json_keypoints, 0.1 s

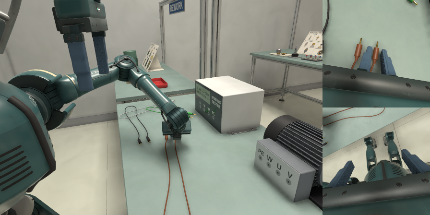R 288 5 392, 0 0 -100, 0 -100 0, 110. L 459 413 22, 0 71 -71, 100 -1 -1, 20. Base. Camera 403 -368 469, 0 93 -38, 100 -3 -6
{"right": {"points": [288.3, 5.1, 512.0, 288.3, 70.1, 392.0, 288.3, -59.9, 392.0]}, "left": {"points": [458.7, 327.8, 106.3, 479.1, 412.5, 21.3, 438.8, 413.1, 21.7]}, "base": [0.0, 0.0, 0.000]}

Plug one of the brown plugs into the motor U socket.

{"right": {"points": [288.4, 5.0, 512.0, 288.3, 70.0, 392.0, 288.3, -60.0, 392.0]}, "left": {"points": [458.9, 327.3, 102.9, 479.4, 412.0, 17.9, 439.1, 412.6, 18.3]}, "base": [-0.2, 0.2, 0.000]}
